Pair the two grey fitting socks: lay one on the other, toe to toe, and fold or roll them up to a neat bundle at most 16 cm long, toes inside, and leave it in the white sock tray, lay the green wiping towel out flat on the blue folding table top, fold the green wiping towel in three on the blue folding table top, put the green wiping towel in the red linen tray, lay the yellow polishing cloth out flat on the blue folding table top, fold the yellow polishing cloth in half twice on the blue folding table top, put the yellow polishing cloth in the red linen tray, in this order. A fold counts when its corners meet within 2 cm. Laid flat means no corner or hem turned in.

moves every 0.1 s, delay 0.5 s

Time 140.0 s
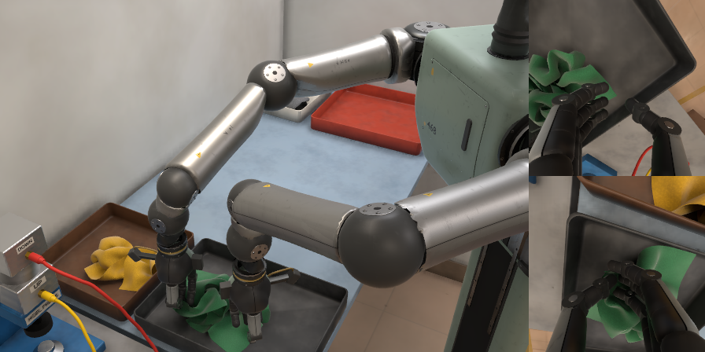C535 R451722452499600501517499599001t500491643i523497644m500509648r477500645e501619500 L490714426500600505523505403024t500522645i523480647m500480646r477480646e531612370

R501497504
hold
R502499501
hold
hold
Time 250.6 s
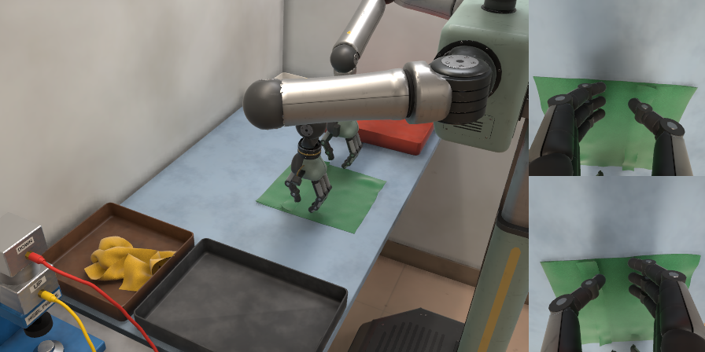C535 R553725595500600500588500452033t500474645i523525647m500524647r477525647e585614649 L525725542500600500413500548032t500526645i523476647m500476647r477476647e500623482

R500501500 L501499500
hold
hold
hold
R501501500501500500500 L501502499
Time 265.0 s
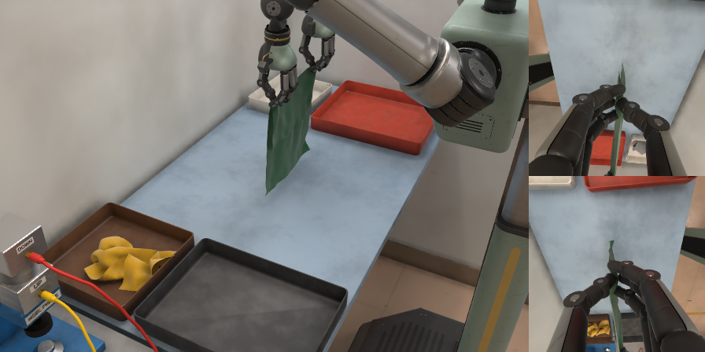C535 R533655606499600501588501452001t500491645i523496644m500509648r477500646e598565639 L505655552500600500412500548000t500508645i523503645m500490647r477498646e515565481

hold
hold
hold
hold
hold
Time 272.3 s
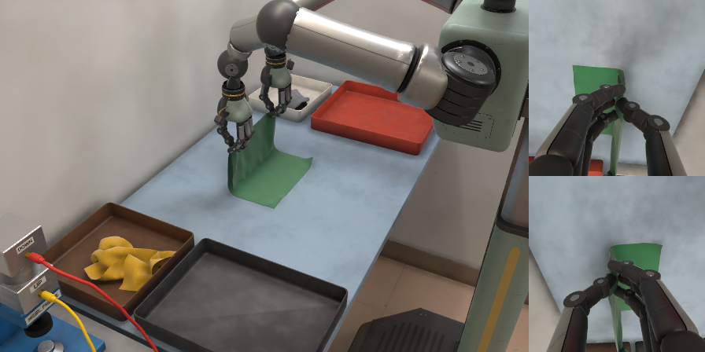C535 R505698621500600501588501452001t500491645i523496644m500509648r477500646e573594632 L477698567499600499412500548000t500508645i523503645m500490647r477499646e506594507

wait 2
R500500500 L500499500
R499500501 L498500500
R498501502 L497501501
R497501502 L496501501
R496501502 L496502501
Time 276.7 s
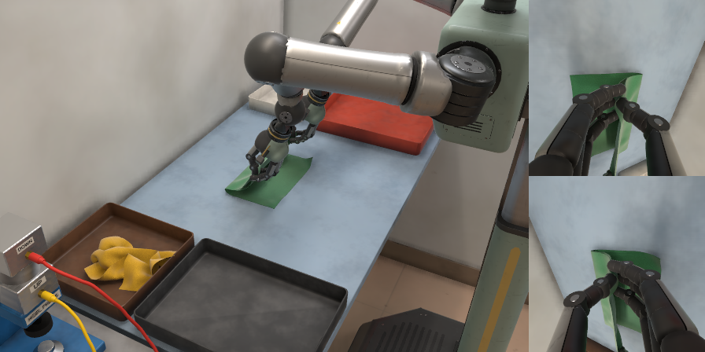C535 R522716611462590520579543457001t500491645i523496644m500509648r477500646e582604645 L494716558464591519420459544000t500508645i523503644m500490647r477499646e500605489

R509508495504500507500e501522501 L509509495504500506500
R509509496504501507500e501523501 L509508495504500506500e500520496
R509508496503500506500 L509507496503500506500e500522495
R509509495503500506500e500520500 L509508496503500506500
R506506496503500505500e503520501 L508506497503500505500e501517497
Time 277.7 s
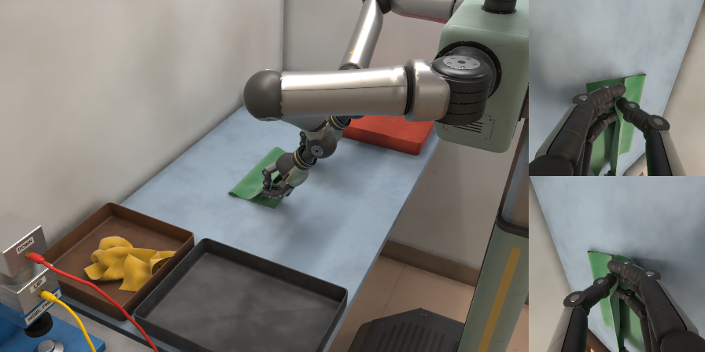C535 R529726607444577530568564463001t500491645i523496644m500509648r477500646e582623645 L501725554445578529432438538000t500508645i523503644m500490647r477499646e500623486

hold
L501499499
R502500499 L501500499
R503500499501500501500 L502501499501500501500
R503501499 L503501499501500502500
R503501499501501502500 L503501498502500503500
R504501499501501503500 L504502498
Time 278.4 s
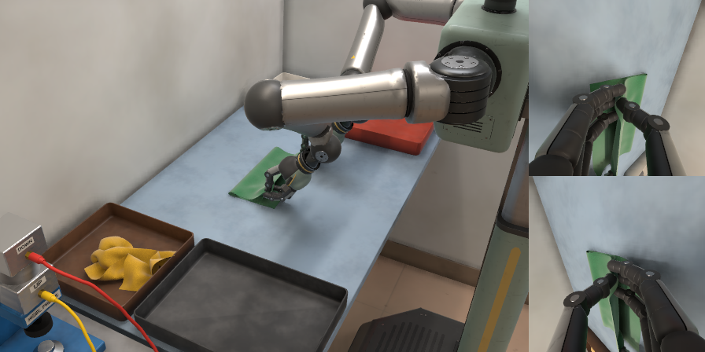C535 R530726607443576531566565463001t500491645i523496644m500509648r477500646e583625646 L502726554443577530433436537000t500508645i523503644m500490647r477499646e500625485

R504502498501500502500 L504503497501499502500
R504502498502500502500 L504503498502500503500
R504502498502500503500 L504502498502500503500
R504501498502500503500 L503501498501500503500
L503500498501500502500
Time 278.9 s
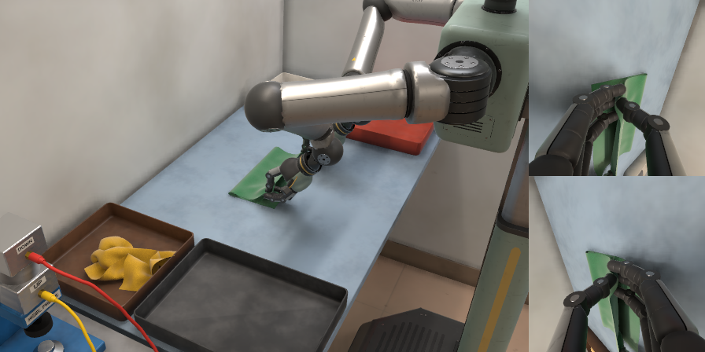C535 R531727607441574532565567464001t500491645i523496644m500509648r477500646e582627645 L503727553441575532435433536000t500508645i523503644m500490647r477499646e500626485

R502500499 L502499499
hold
hold
hold
hold
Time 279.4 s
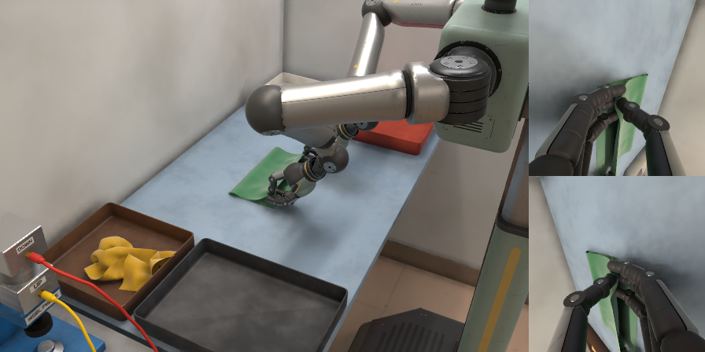C535 R532728606438571534562571466001t500491645i523496644m500509648r477500646e582631644 L504729552438571533438429534000t500508645i523503644m500490647r477499646e501628486

Rm500491496
Rt500507496i500505501m500496497r500502499 Lt500495497i500495501m500504498r500498499
Rt500495499i500516503m500505499r500513501 Lt500506499i500484502m500496499r500488500
Rt500487499i500522502m500511499r500517500 Lt500514501i500482502m500490500r500482501
Rt500485501m500512500r500519501 Lt500516501i500479501m500489500r500482501
Rt500489500i500513500m500509500 Lt500512501i500486501r500488501
Rt500494500m500504500r500507500 Lt500506500i500492500m500496500r500495500
Rt500498500r500502500 Lm500499500
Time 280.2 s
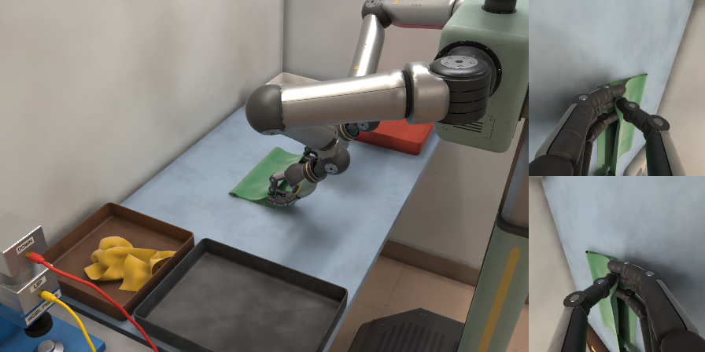C535 R532728606438571534562571466001t500491645i523498645m500510647r477501646e582631644 L504729552438571534438429534001t500508644i523501645m500489647r477497646e501628486

hold
hold
hold
hold
hold
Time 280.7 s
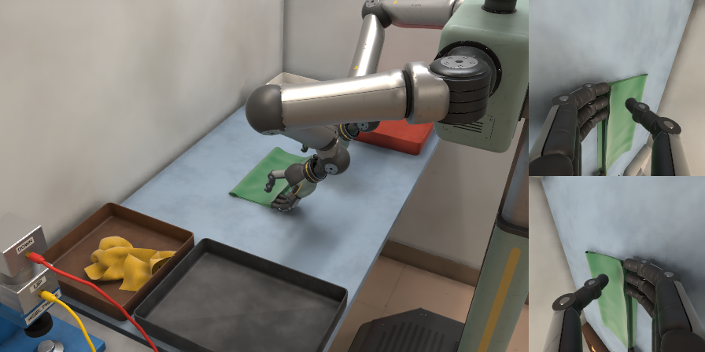C535 R532728606438570534562571466026t500478644i523520646m500521646r477521646e582631644 L504729552438571533438429534026t500523645i523479646m500479647r477479646e501628486

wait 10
R501498499
hold
R502499499
hold
L502499499
R503499498 L504499499
R506498496499500500500 L506499498499500499500
R509498495499500499500 L508497497498500498500
R510497495498500497500 L510495496498500497500
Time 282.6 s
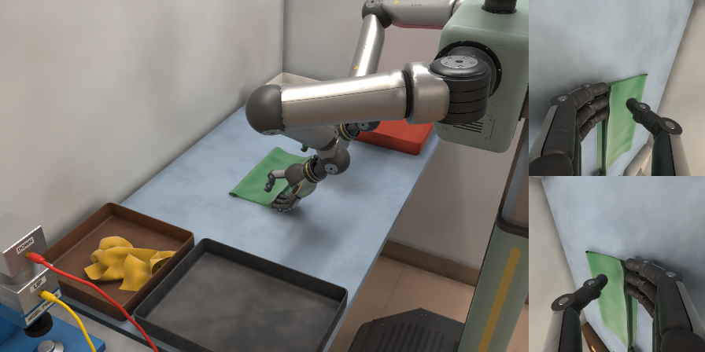C535 R533728606438570534562571466026t500477645i523521646m500521646r477521646e582631644 L504729552438571533438429534026t500523645i523479646m500479647r477479646e501628486

R510495495497500495500 L509493496497500496500
R508491496497500495500 L508492496497500495500
R506490497497500494500 L506489497497500494500
R504488497498500494500 L505487498497500494500
R504487497498500495500 L503487498497500495500
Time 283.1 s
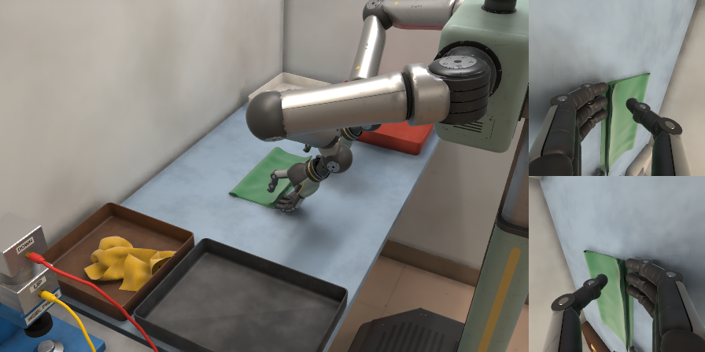C535 R536728604440573533563569465026t500477645i523521646m500521646r477521646e583633645 L507728551440573532436432535026t500523645i523479646m500479647r477479646e501632483

R503487498498500496500 L502489498497499496500
R502490500498500497500 L502491499
R501492500499500498500 L502492500499500498500
hold
hold
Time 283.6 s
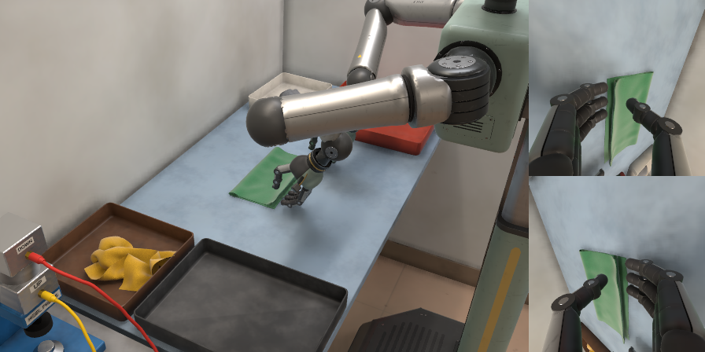C535 R539722602448580528570559461026t500477645i523521646m500521646r477521646e584628646 L510722549449581527429442539026t500523645i523479646m500479647r477479646e501631480

hold
hold
hold
R499498501499500498500t500496500i500504500m500504500r500504500 L498497501499500499500t500504500i500497500m500496500r500496500
R496496503498500497500t500493500i500507500m500507500r500507500 L495495503498500497500t500507500i500493500m500493500r500493500
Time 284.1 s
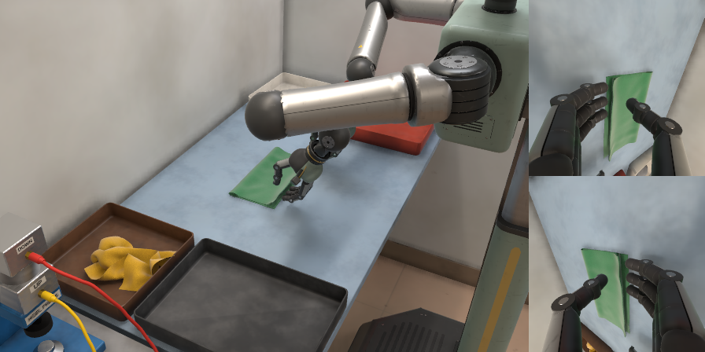C535 R539720602450582527572557460026t500477645i523521646m500521646r477521646e584626647 L510720549451583526427444540026t500523645i523479646m500479647r477479646e500629481

R491495504497500495500 L491494506497500495500
R487495506497500493500 L489494508497500494500
R485495507496500493500 L487495509496500493500
R486496506495500492500 L486496508496500492500
R486497506495500492500 L486496508496500492500
R486498507496500492500 L487498507496500492500
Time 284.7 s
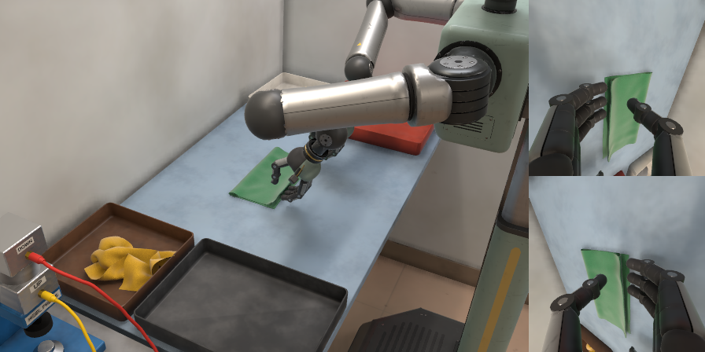C535 R537719603453584526574554459034t500474645i523525646m500525646r477525647e586624649 L509719550453585524426447541034t500527645i523475646m500475647r477475646e500626480

R486500507496500493500 L487500508496500492500
R486502507496500493500 L487502508496500492500
R486504507496500493500 L487503508497500493500
R487505507496500492500 L488505507497500493500
R490508504496500492500 L491508505496500492500
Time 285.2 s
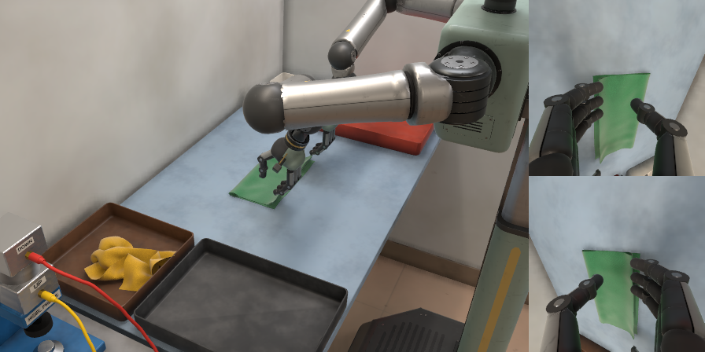C535 R529718607466592519581539456040t500471645i523528646m500528646r477528647e588620651 L501717554465592517419461545040t500530645i523472646m500472647r477472646e500623480

R493511502496500493500 L495511504496500492500
R499512500497500495500 L500513501497500495500
R504513497498500497500 L504515499498500497500
R506513495499500498500 L506514497
R506513495 L507512496
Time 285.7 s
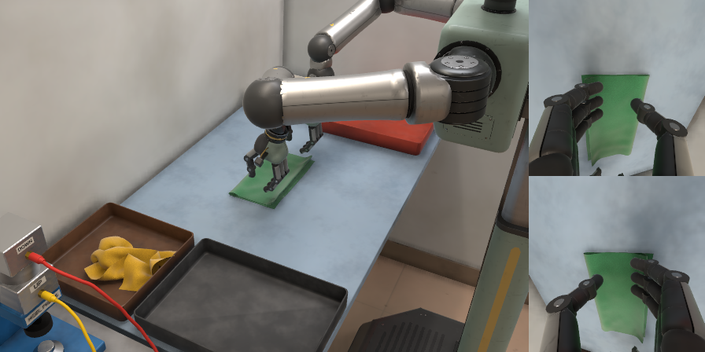C535 R522720611480597511585523453040t500470645i523528646m500528646r477528647e585621648 L494719559479597510415477547040t500530645i523472646m500472647r477472646e500623485

R506511495e498504497 L506510497500500500500
R505507496 L505507498
L504503499
hold
hold
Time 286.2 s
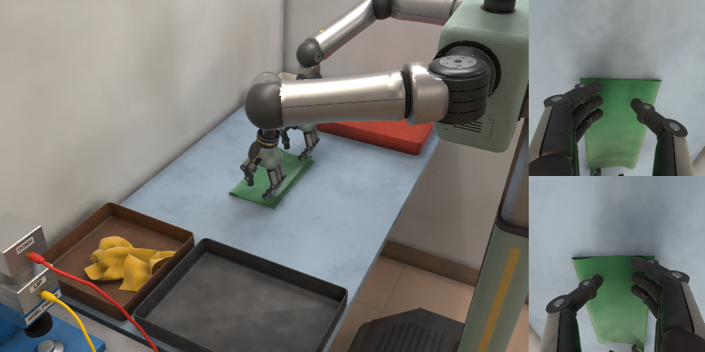C535 R522728610487599507587515452040t500470645i523528646m500528646r477528647e583626646 L495727559487599506413486548040t500530645i523472646m500472647r477472646e501628487

hold
R501500499 L501500500
R501501500 L501501500
R501502500 L501501499
L500501499
R500501499 L500501500
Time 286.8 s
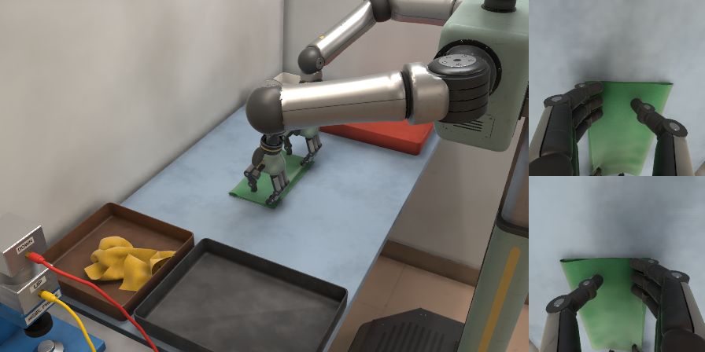C535 R523730609487599507587515452040t500470645i523528646m500528646r477528647e583626646 L496730558487599506413486548040t500530645i523472646m500472647r477472646e501629487

R500501499 L501501500
R501501500
hold
hold
L500500500
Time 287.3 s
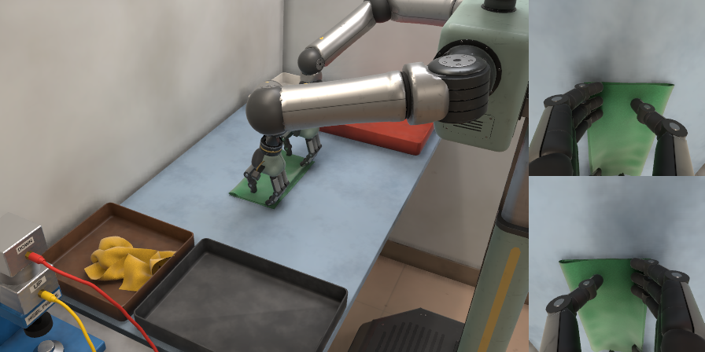C535 R523731609487599507587515452040t500470645i523528646m500528646r477528646e583626645 L496731558487599506413486548040t500530645i523472646m500472647r477472646e501629487

hold
R501501500i500501501 L501501500
Rm500500501
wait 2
R501502500
L500501500500500500500i500500501
hold
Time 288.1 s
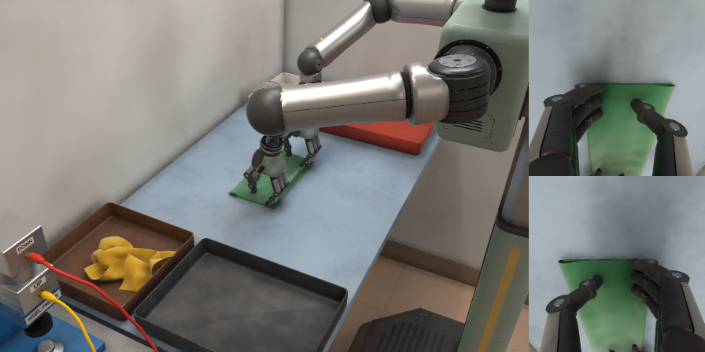C535 R523731609487599507587514452040t500470645i523527647m500528647r477528646e583627645 L496731558487599506413486548040t500530645i523472646m500472646r477472646e501629488

Ri500502501
hold
R501501500m500501500 L501500500
R500498500 L501496501
R500493499500500500500 L502492502500500499500m500499500
R499486499499500499500i500502500 L502486503500501498500
R497480499499500498500i500500499 L502481504499501498500
R494479500499500497500 L499480504498500497500m500501500
R491482502498500496500 L494482506498500496500m500501500
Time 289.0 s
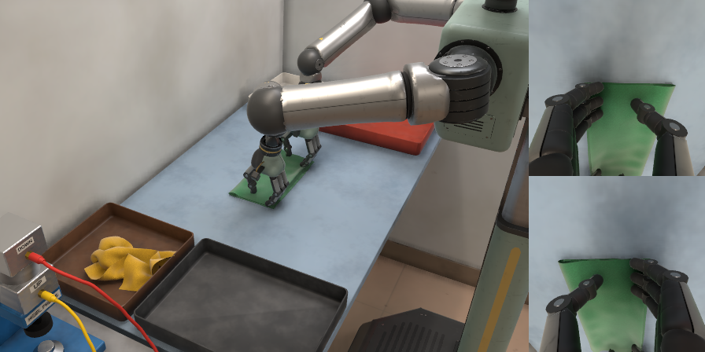C535 R523731609487599507587514452040t500470645i523527647m500528647r477528646e582626645 L496731558487599506413486548040t500530645i523472647m500472646r477472646e501629488

R488484504498500496500 L490484507498500496500
R486485505498500496500 L488486508498500496500e501487516
R485487506498500497500 L487488509498500497500e502483519
R486489506498500497500e489491488 L487489509498500497500e503483521
R490492505 L490492507
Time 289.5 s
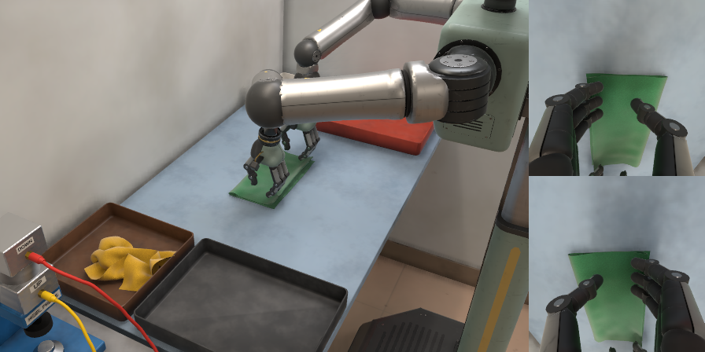C535 R521723609491599505587510452040t500470645i523528647m500528647r477528646e581622644 L496723560492600504413491548040t500530645i523472647m500472647r477472646e501625490

R492493504500500498500e490491490 L492493505499500498500e503492515
R497497502500500499500 L496496502
hold
hold
hold
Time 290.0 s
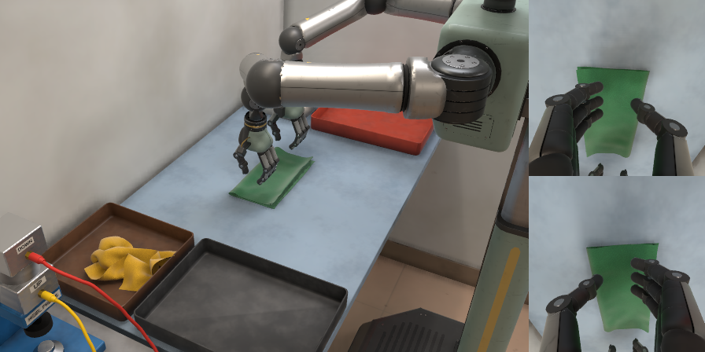C535 R513717612498600501588502452040t500470645i523528646m500528647r477528646e576617640 L489717565498600500413499549040t500530645i523472647m500472647r477472646e501617499

hold
hold
R503500498 L503501497501500501500
R507502497501500501500 L506502495501500502500
R512504495501500503500 L510504493501500503500
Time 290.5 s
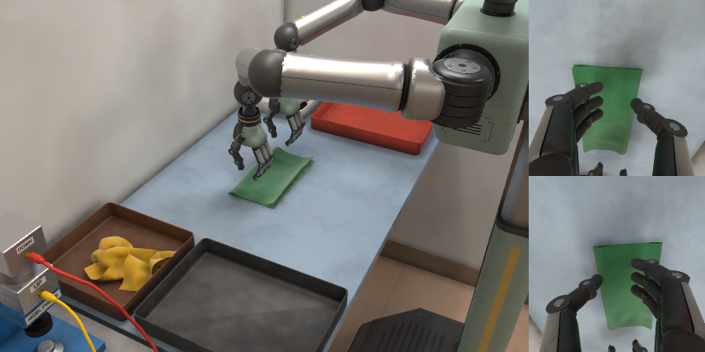C535 R511716613499600501588501452040t500470645i523528646m500528647r477528646e575615638 L487715566500600500413500549040t500530645i523472647m500472647r477472646e502616500

R515506494501500503500e507501508 L512506492502500503500e498502491
R516507495502500503500 L512508490502499503500
R514508495502500503500 L511509490502499504500
R513510495502500503500 L511511490502500504500
R512510495502500504500 L510511492502500504500
R512512496501500503500 L509512492502500503500
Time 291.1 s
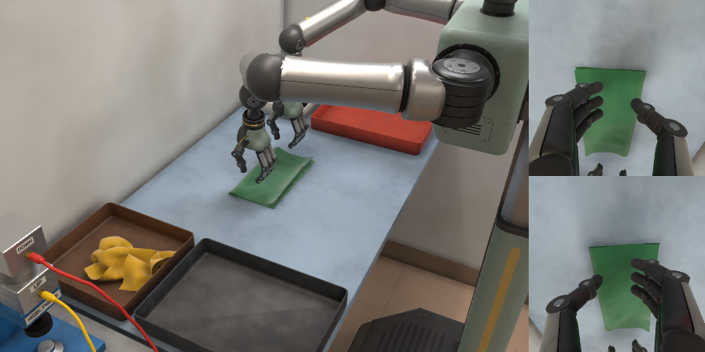C535 R515718611496600502588505452040t500470645i523528646m500528647r477528646e577616641 L490718563496600502413496549040t500530645i523472647m500472647r477472646e501616496

R511513498501500503500 L508512492501500503500
R509510499 L506510493501500502500
R507507499501500501500 L504507496501500501500
R504503499 L502503498
R502501499500500501500 L501501499500500501500
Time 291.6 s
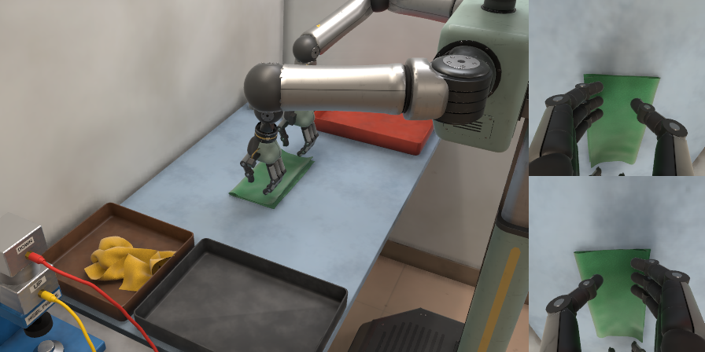C535 R522724608490599506587512452040t500470645i523528646m500528647r477528646e581619645 L495724559489599505413488548040t500530645i523472647m500472647r477472646e500619490

hold
L502499500
hold
R501499500
R501501500 L501500499
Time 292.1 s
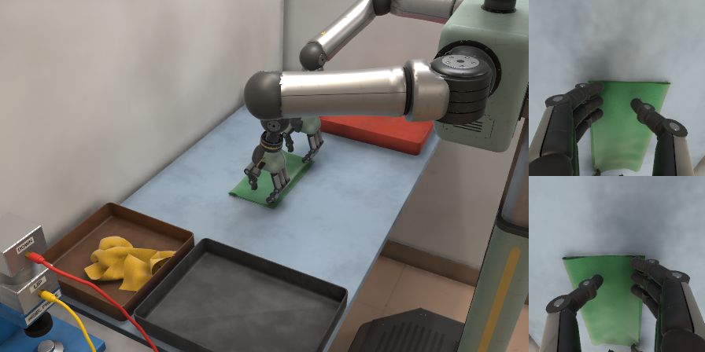C535 R524727608487599507587514452040t500470645i523528646m500528647r477528646e582621646 L496727557487599506413486547040t500530645i523472647m500472647r477472646e500622488

R502502499 L502502499
R503503498 L504503498
R504503498 L504502498
R504502498 L504502499
R503503499 L504503499500500499500
R503504499 L504503499
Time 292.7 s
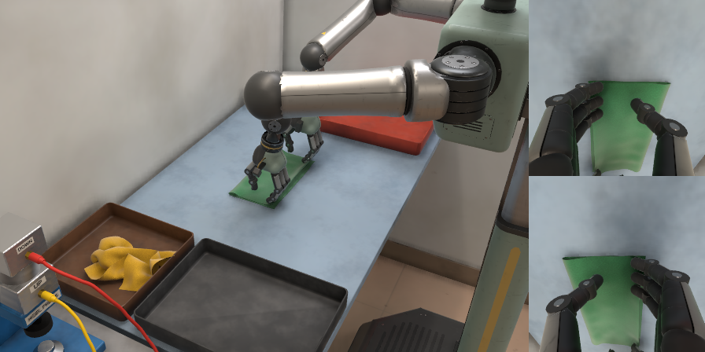C535 R524728608487599507587515452040t500470645i523528646m500528647r477528646e582622646 L497728557487599506413485547040t500530645i523472647m500472647r477472646e500622488

R503503499 L503502499
R503502499 L503502499
R503502499 L503502499
L503501499
hold
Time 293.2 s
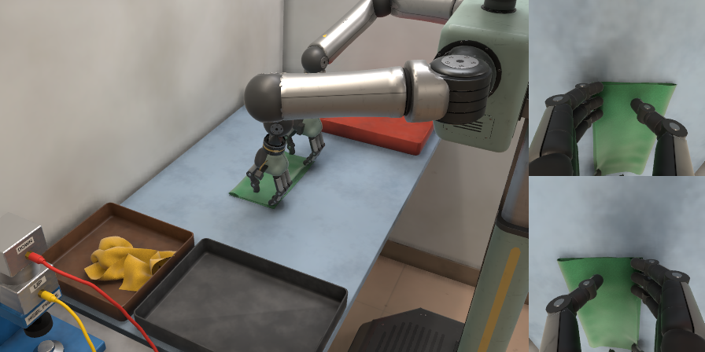C535 R526730608487599507587515452040t500470645i523528646m500528647r477528646e582623646 L498730556488599506413486547040t500530645i523472647m500472647r477472646e500623488

R501499499
hold
hold
hold
R501500500
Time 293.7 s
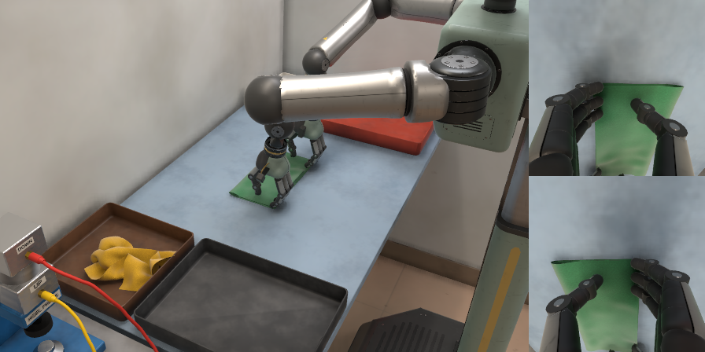C535 R526731607487599507587515452040t500470645i523528646m500528647r477528646e583624646 L499731556488599506413486548040t500530645i523472647m500472646r477472646e500624488

L501500500
R501501500 L501501500
R500501500
R500501500 L501501499i500500499
R501501500 Lm500499500
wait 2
R500497499 L501496501
R500492498 L501492502499500500500
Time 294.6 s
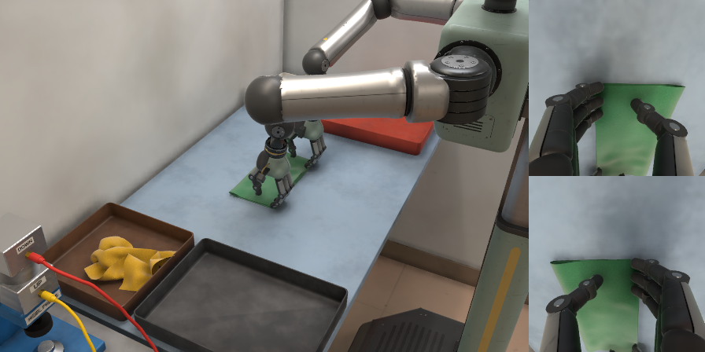C535 R526732607487599507587514452040t500470645i523528646m500528647r477528646e582624646 L500731556488599506413486548039t500530645i523472647m500473646r477472646e500624488

R499485497500500499500 L500486504499501499500
R499481497499500498500 L499481505499501498500
R496480498499500497500 L497480506499500497500
R493481502499500497500 L494482507498500497500
R489484504498500496500 L490484509498500497500
R487487505498500496500 L488487509498500496500
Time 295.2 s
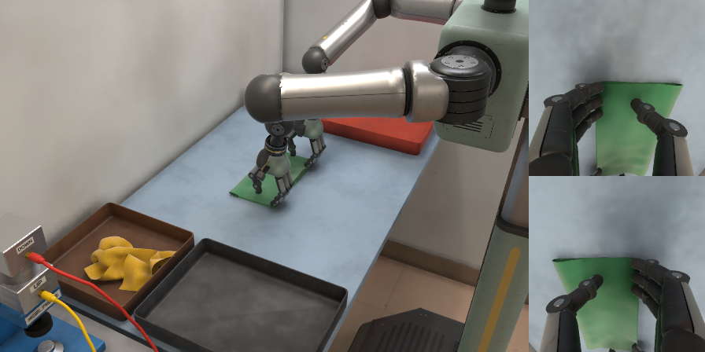C535 R526729607488599507587514452040t500470645i523528646m500528647r477528646e582622646 L499728557489599505413488548040t500530645i523472646m500472646r477472646e500623489

R485489506498500497500 L487489509498500497500
R485490508499500498500 L486490509499500498500
R484491509499500498500 L486492509499500498500
R485493509499500498500 L486493509499500498500
R488495507499500498500 L489495507499500498500
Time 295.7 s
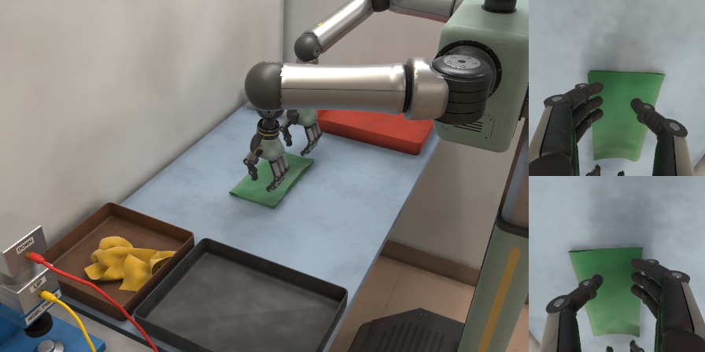C535 R521720608494600504587507452040t500470645i523528646m500528647r477528646e580617644 L495720561495600502413495549040t500530645i523472646m500472646r477472646e500618493

R491497505 L492496504
L496498501
R500499500500500500500
L501499499500500500500
hold
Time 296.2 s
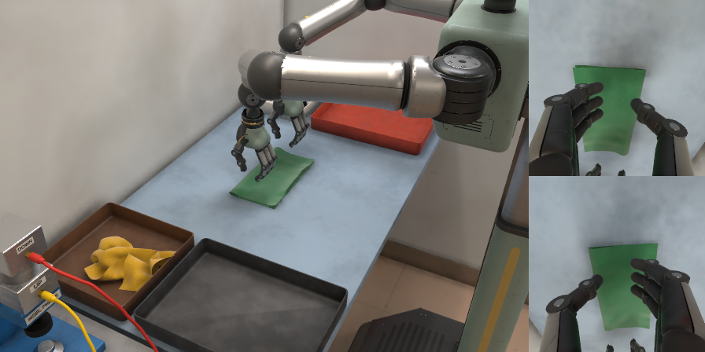C535 R513716612499600501588502452040t500470645i523528646m500528647r477528646e576615639 L488716566499600500413499549040t500530645i523472646m500472646r477472646e502616500

hold
hold
hold
R501504499 L501503499
R500509500 L500508499
R500514501 L499514499
